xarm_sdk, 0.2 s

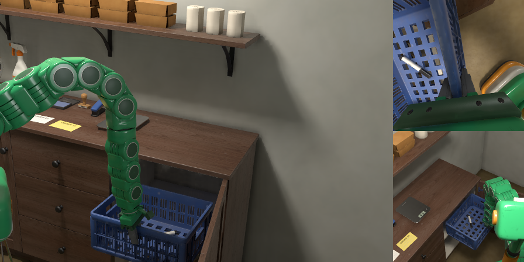R 586 -20 582, 16 -3 -99, -71 -70 -10, 18. Camera 169 -1367 1621, 39 83 -39, 91 -40 6
arm.set_servo_cartesian([586.0, -20.2, 581.9, -174.4, -7.6, -45.9])
arm.set_gripper_position(163)

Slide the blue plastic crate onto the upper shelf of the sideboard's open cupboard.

arm.set_servo_cartesian([627.2, 19.9, 577.9, -170.5, -8.0, -46.2])
arm.set_gripper_position(3)
